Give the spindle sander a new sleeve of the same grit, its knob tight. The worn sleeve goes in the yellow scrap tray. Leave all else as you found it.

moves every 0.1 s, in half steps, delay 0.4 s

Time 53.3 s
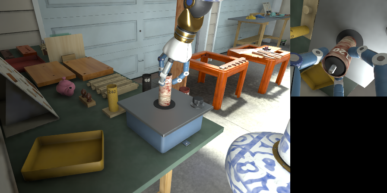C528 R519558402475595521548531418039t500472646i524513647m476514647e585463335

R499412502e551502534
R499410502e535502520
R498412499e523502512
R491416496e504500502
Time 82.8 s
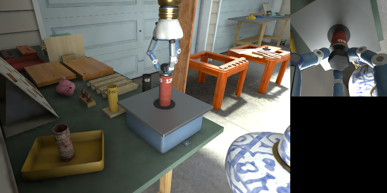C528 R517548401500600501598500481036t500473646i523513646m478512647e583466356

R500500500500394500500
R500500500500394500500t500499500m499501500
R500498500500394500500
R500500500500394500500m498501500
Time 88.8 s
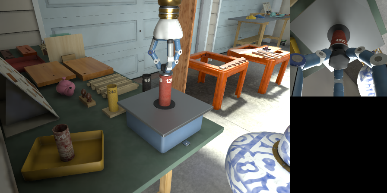C528 R518548402501600501591500458030t500477646i521511646m480511646e582466354

R500498500500494500500t500501500i499500500m501500500
R500498500500480500500t500499500i501500500m499501500
R500500500500464500500t500498500i501500500m499501500
R500500500500436500500t500498499i502500499m499501499
R500500500499410502500t500497500i502501500m499502500e509502510
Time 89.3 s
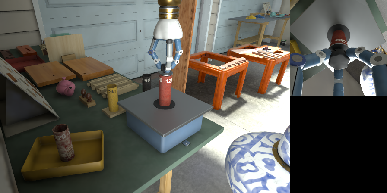C528 R518548402501600501588500453031t500477646i521511646m480511646e582466354

R500500500499398502500t500498500i502501500m499502500
R502500501500396500500
R500500500500394500500t500499500m499501500
R500500500500396500500t500499500i501501500m498500500
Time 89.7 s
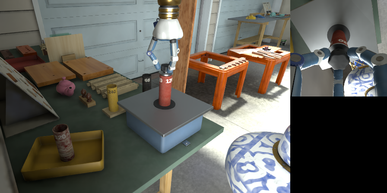C528 R517548401500600501599500490036t500474646i523513646m477512646e582466354

R502498501500396500500t500498500
R500498500500396500500m499500500
R500500500500396500500
R500500500500396500500
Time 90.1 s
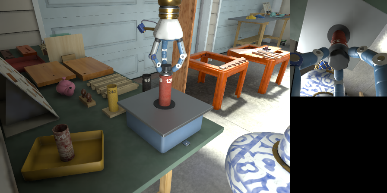C528 R517548400500600501577500563039t500473646i524514646m476514646e584466356

R500500500500396500500
R500500500500396500500
R500500500500396500500
R500500500500396500500e507502514
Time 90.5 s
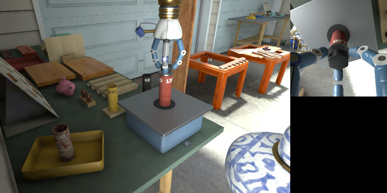C528 R517548400499600500509500600041t500471646i525514646m475514646e584466357

R500500500500396500500
R502500501500398500500
R500500500500396500500
R500498500501396498500
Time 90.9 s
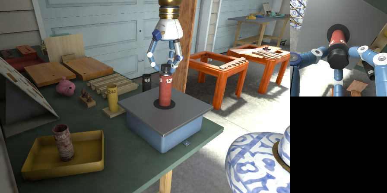C528 R518548399499600500436499577041t500471646i525514646m475514646e585466358

R500498500501396498500
R500500500500396500500
R500500500500396500500
R500500500500396500500e509504519
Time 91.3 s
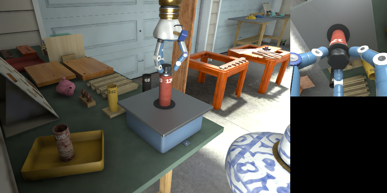C528 R519548400499600500400499508041t500471646i525514646m475514646e587466361

R500500500500396500500
R502500501500396500500
R501500498500396500500
R500500500500400500500
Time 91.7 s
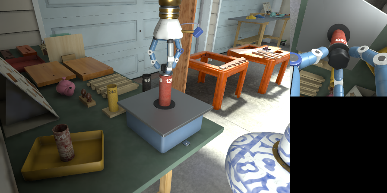C528 R520548401500600500424500435041t500471646i525514646m475514646e588467363

R500500500500412500500
R500498500500430500500
R500500500500462500500
R500500500500488500500
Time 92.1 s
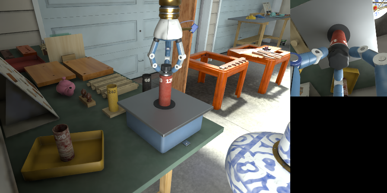C528 R519548401500600500492500400041t500471646i525514646m475514646e590468367

hold
hold
Rt500502500i498499500m502499500
R500500500500502500500t500504500i496498500m504498500
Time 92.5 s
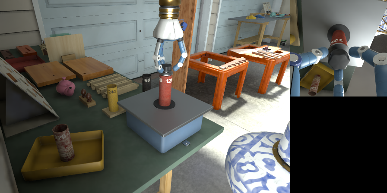C528 R519548402501600500534500406041t500471646i525514646m475514646e592469370

R500500500500504500500
R500500500500510500500t500504500i496498500m504498500
R500498500500526500500t500504500i500499500m504498500
R500498500500548500500t500501500i497498499m503498499
R500500500500574500500t500507497i488494495m510493495
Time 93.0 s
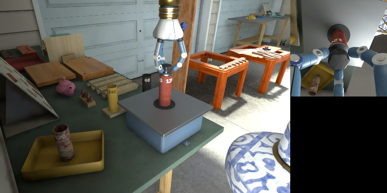C528 R519548402501600500533500406038t500473646i524514646m477513646e592469370

R500500500500592500500t500513494i480490490m516489491
R500500500500600500500t500515493i479490489m518488490
R500500500500602500500
R500498500500602500500i480491490
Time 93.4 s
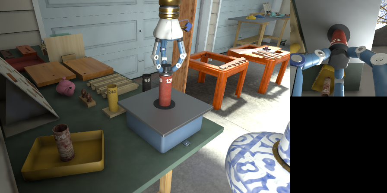C528 R519548402500600500506500400033t500475647i522512647m480513647e591468368

R500498500500604500500
R500498500500604500500
R500498500500602500500
R500498500500602500500
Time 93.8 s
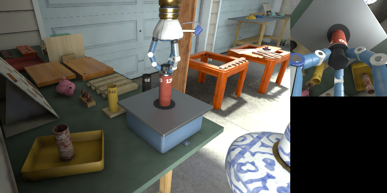C528 R520548401500600499436500423030t500477646i521511646m481512646e589467364

R500498500500602500500
R500498500500604500500e496500498
R500498500500604500500
R500498500500602500500
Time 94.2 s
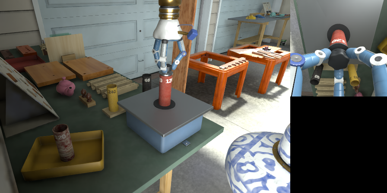C528 R519548400500600500402500481030t500477646i520511646m481512646e587466361

R500498500500602500500
R500498500500602500500
R500498500500602500500
R500498500500604500500
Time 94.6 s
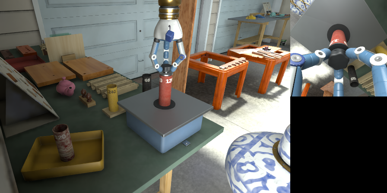C528 R519548399500600500422500563030t500477646i520511646m481511646e586466360

R500498500500602500500i481491490m517488490
R500498500502604501500
R500498500502604501500
R500498500500602500500
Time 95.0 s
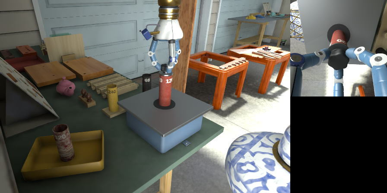C528 R518548399500600500489500599030t500477646i520511646m480511646e585466358

R500498500500604500500
R500500500500602500500
R500500500500602500500
R500498500500604500500
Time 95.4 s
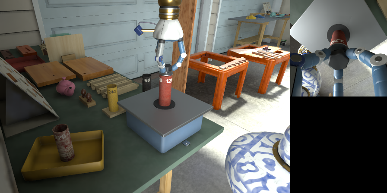C528 R517548400500600500562500578030t500477646i520511646m480511646e584466357

R500498500502600501500
R500500500502588501500
R499500502500570500500
R499498502500538500500
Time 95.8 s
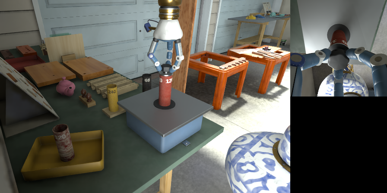C528 R517548401500600500599500512030t500477645i520512646m480511646e583466355

R498498499500512500500
hold
Rt500511495i484492493m515490492
Rt500509497i487494495m513492494
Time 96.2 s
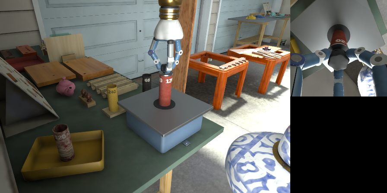C528 R518548402500600500589500455030t500477645i520512646m480511646e582466354

Rt500503499i496498498m504497498
R500500500500494500500t500499500i500500499m499500500
R500500500500480500500t500499500i501500500m499500500
R500500500500464500500t500498500i501500500m499501500
R500500500500436500500t500498500i502500500m499501500
R500500500500410500500
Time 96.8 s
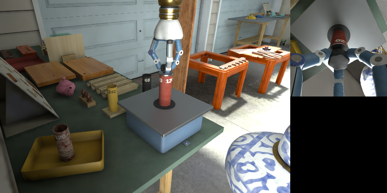C528 R518548402500600500588500453031t500476646i520512646m480512646e582466354

R500500500500398500500e508502512
R500500500500398500500i501500500m499501500
R502498501500398500500
R500498500500398500500i501501500m499501500
